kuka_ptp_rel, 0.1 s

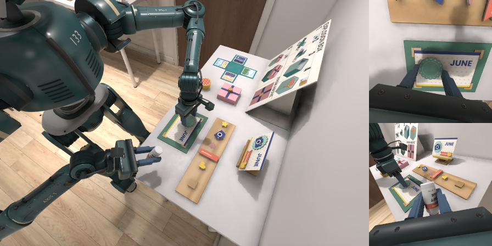R joints 18 44 -48 135 24 -45 20, 389 -29 104, 58 70 -42, 77 -64 0, 29. L joints 82 51 -100 116 78 -78 56, 390 198 30, 0 0 -100, -19 -98 0, 55. Torso joints 363. Base. Camera 589 -162 634, -28 46 -84, 86 50 -2

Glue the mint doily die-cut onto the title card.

R: GRIP(27.3)
L: GRIP(53.1)
